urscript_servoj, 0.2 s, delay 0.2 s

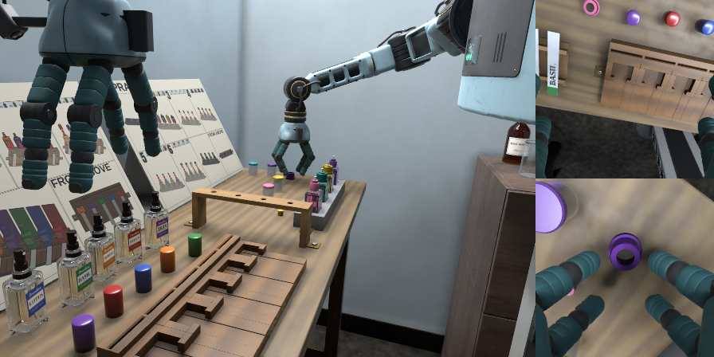R joints 38 81 -59 95 -99 70 -7, 408 -465 33, 0 0 -100, -94 -34 0, 32, tips 19 -24 131, 19 24 131, -19 24 131, -19 -24 131. L joints 88 50 -81 83 -92 98 -56, 538 283 220, 0 0 -100, 0 -100 0, 112, tips 19 66 131, 19 -66 131, -19 -66 131, -19 66 131. Torso joints 696. Base. Camera 349 613 301, 11 -96 -27, -99 -13 4
servoj([0.6650, 1.4179, -1.0311, 1.6561, -1.7268, 1.2219, -0.1165]) # right
rq_move(182) # right
set_thumb([0.019, -0.024, 0.131]) # right
set_index([0.019, 0.024, 0.131]) # right
set_middle([-0.019, 0.024, 0.131]) # right
set_ring([-0.019, -0.024, 0.131]) # right
servoj([1.5390, 0.8654, -1.4113, 1.4543, -1.6085, 1.7024, -0.9857]) # left
rq_move(0) # left
set_thumb([0.019, 0.066, 0.131]) # left
set_index([0.019, -0.066, 0.131]) # left
set_middle([-0.019, -0.066, 0.131]) # left
set_ring([-0.019, 0.066, 0.131]) # left
set_torso([0.696])
set_base([0.000, 0.000, 0.0000])

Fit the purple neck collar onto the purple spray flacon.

servoj([0.6488, 1.3997, -1.0411, 1.6374, -1.7412, 1.1956, -0.1164]) # right
set_thumb([0.019, -0.025, 0.131]) # right
set_middle([-0.019, 0.023, 0.131]) # right
set_ring([-0.019, -0.023, 0.131]) # right
